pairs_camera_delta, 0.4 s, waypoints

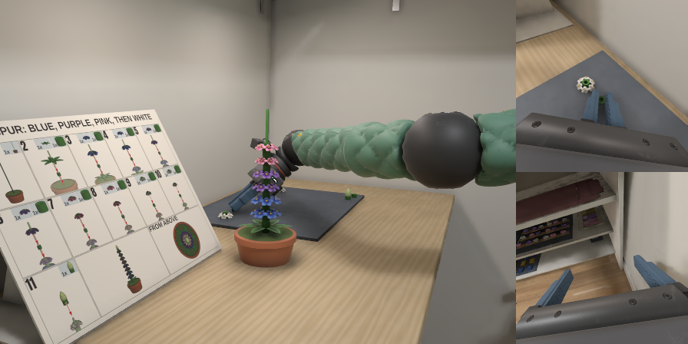R 696 295 1304, -75 45 49, 47 -15 87, 110. L -55 78 1187, -75 66 -6, -23 -17 96, 13. Base. Camera 1082, 1 -98 -18

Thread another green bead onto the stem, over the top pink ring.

R: position x=+0 y=+0 z=+0 | L: position x=+11 y=-64 z=-32 rotation rx=+0.0 ry=+2.3 rz=+0.4 grip=-3 | base forward=+0 left=+0 turn_left=+0.0
